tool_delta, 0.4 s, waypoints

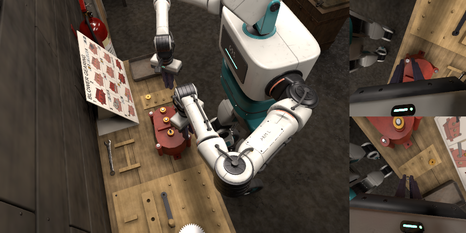R -93 928 751, 0 100 0, -90 1 44, 12. L -9 888 470, 0 100 -1, -68 0 -73, 24. Base. Camera 1824, -6 85 53, 100 7 0

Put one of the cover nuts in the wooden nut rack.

R490509552499500505488 L497498520500499500500 B499500500
